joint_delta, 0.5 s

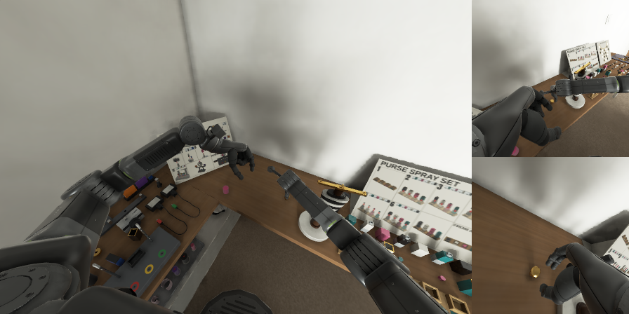R joints 49 8 -59 58 7 -77 80, 597 -120 831, 0 0 -100, 82 -57 0, 37, tips 15 20 124, 23 73 125, 6 73 125, -10 40 66, -21 39 59. L joints 54 45 -46 110 84 -67 31, 434 84 1106, -28 -47 -84, -86 52 0, 23, tips 15 -21 125, 15 -73 126, 6 -43 74, -10 -40 66, -21 -39 60. Torso joints 397. Base. Head 15 42. Camera 74 23 1496, 72 19 -66, 26 -97 0

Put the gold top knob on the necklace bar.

R513452498373490579500501t500500500i500500499m500500500r500500500l500500500 L500500500500500500500501t500500500i500501500m500500500r500500500l500500500 E501500
